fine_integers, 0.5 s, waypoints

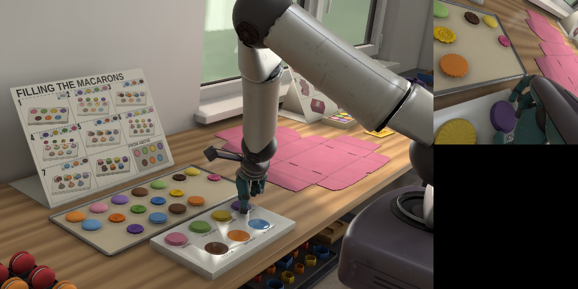R 535 -158 18, 0 0 -100, 63 -78 0, 32, tips 16 14 109, 16 78 107, 6 44 68, -10 41 61, -22 40 55. Camera -111 797 599, 57 -74 -34, -77 -63 7
53498,-15783,1779,-29586,-10482,-5,3186,1610,1386,10929,1608,7760,10710,604,4384,6845,-955,4098,6123,-2161,4041,5540

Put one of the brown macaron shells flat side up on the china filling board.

58222,-10961,4776,-29636,-10500,-59,3273,1600,1483,10782,1608,7860,10810,603,4375,7366,-952,4089,6424,-2065,3942,5857
